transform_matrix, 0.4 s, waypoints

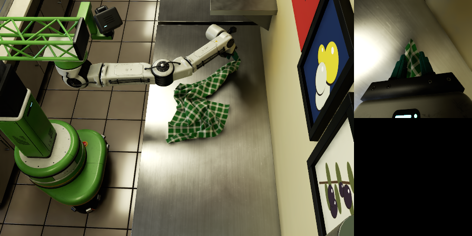R 1026 297 969, 43 19 -89, 81 -52 28, 34. Camera 871 -966 2339, -7 54 -84, 100 6 -5
matrix: 0.408 0.807 0.426 1.026 0.834 -0.520 0.186 0.297 0.372 0.279 -0.885 0.969; gripper: 0.034

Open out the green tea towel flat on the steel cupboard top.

matrix: 0.151 0.964 0.220 0.994 0.982 -0.172 0.081 0.212 0.116 0.204 -0.972 1.002
